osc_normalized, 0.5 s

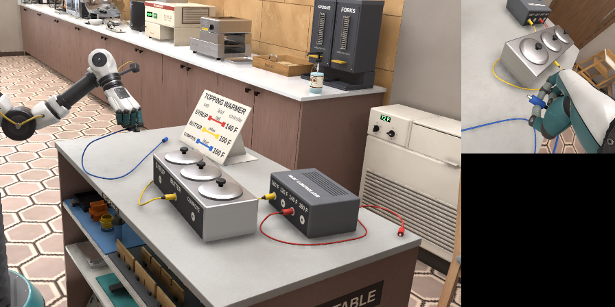R 553 -387 136, 6 3 -100, 38 -93 0, 3, tips 18 33 106, 19 58 107, 6 45 63, -10 43 56, -22 42 51. Base. Camera 245 -1868 600, 37 87 -33, 92 -38 5

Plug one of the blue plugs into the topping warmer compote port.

[0.008, -0.006, -0.007, 0.000, 0.001, 0.000, 0.99, 0.000, 0.000, 0.000, 0.000, 0.000, 0.000, 0.000, 0.000, 0.000, 0.000, 0.000, 0.000, 0.000, 0.000, 0.000, 0.141, -0.509, -0.098]
